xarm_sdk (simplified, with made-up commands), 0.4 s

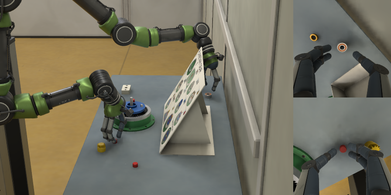R 362 -45 25, -2 -5 -100, -43 -90 6, 26, tips 0 -21 145, 12 22 146, -12 22 146. L 679 418 58, 0 0 -100, 67 -74 0, 51, tips 0 35 145, 12 -34 146, -12 -33 147. Base. Camera 748 -1570 852, -16 91 -39, 99 16 -2
right.set_servo_cartesian([362.0, -44.7, 25.3, 176.7, -0.1, -25.2])
right.set_gripper_position(175)
right.move_thumb(0.0, -21.2, 144.7)
right.move_index(11.5, 21.5, 146.1)
right.move_middle(-11.5, 22.2, 145.8)
left.set_servo_cartesian([679.5, 417.9, 57.7, -180.0, -0.2, 42.1])
left.set_gripper_position(344)
left.move_thumb(0.0, 34.6, 145.3)
left.move_index(11.5, -33.5, 146.4)
left.move_middle(-11.5, -33.5, 146.8)
base.move(0.0, 0.0, 0.0)

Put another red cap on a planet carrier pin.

right.set_servo_cartesian([361.1, -45.2, 17.0, 176.8, -0.1, -25.2])
right.set_gripper_position(186)
right.move_thumb(0.0, -23.0, 145.6)
right.move_index(11.5, 21.4, 147.0)
right.move_middle(-11.5, 22.1, 146.8)
left.set_servo_cartesian([679.4, 418.0, 57.6, -179.9, -0.2, 42.1])
left.set_gripper_position(347)
left.move_thumb(0.0, 34.2, 145.3)
left.move_index(11.5, -33.8, 146.4)
left.move_middle(-11.5, -33.8, 146.8)
base.move(0.1, 0.1, 0.0)
